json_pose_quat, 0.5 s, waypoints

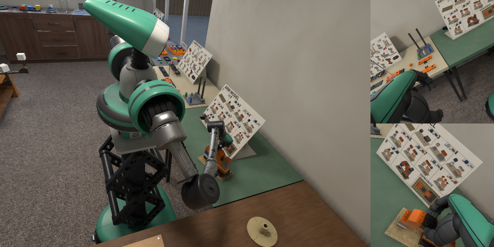R 376 -162 136, -5 8 -100, 98 22 -3, 25, tips 15 26 124, 25 66 126, 6 66 125, -10 43 56, -22 41 51. L 114 503 143, 3 -17 -98, -100 2 -3, 50, tips 15 -14 124, 24 -79 125, 7 -79 125, -10 -40 66, -21 -39 59. Base. Camera -194 -785 884, 40 69 -60, 90 -42 11
{"right": {"position": [0.376, -0.162, 0.136], "rotation": [0.043, -0.626, -0.779, -0.014], "gripper": 0.025, "thumb": [0.015, 0.026, 0.124], "index": [0.025, 0.066, 0.126], "middle": [0.006, 0.066, 0.125], "ring": [-0.010, 0.043, 0.056], "little": [-0.022, 0.041, 0.051]}, "left": {"position": [0.114, 0.503, 0.143], "rotation": [0.050, 0.698, -0.711, 0.072], "gripper": 0.050, "thumb": [0.015, -0.014, 0.124], "index": [0.024, -0.079, 0.125], "middle": [0.007, -0.079, 0.125], "ring": [-0.010, -0.040, 0.066], "little": [-0.021, -0.039, 0.059]}, "base": [0.000, 0.000, 0.000]}

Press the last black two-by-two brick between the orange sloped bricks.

{"right": {"position": [0.377, -0.163, 0.132], "gripper": 0.010, "thumb": [0.018, 0.056, 0.113], "index": [0.022, 0.050, 0.121], "middle": [0.006, 0.051, 0.119]}}
